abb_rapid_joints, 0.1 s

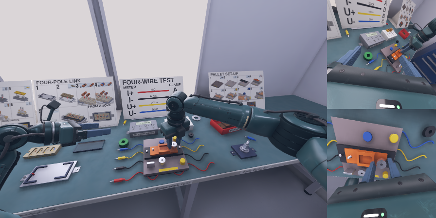R joints 89 8 -90 79 89 -89 -148, 476 30 66, 1 1 -100, 63 -78 0, 35. L joints -10 43 34 130 -94 69 -5, 415 311 165, 72 -56 -40, -48 -83 28, 110. Torso joints 246. Base. Camera 118 15 457, 85 14 -51, 17 -99 0
T_ROB_R: MoveAbsJ [89.1,7.7,-89.9,79.1,88.8,-89.0,-147.7], vmax, fine, tool0;
T_ROB_R: g_MoveTo 35.3;
T_ROB_L: MoveAbsJ [-9.8,43.3,34.4,130.0,-93.5,69.2,-4.7], vmax, fine, tool0;
T_ROB_L: g_MoveTo 110.0;
Set_torso [245.5];
Set_base [0.0,0.0,0.0];

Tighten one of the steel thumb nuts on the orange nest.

T_ROB_R: MoveAbsJ [89.0,7.7,-90.0,79.1,88.7,-88.9,-147.7], vmax, fine, tool0;
T_ROB_R: g_MoveTo 0.3;
Set_base [-0.2,0.0,0.0];
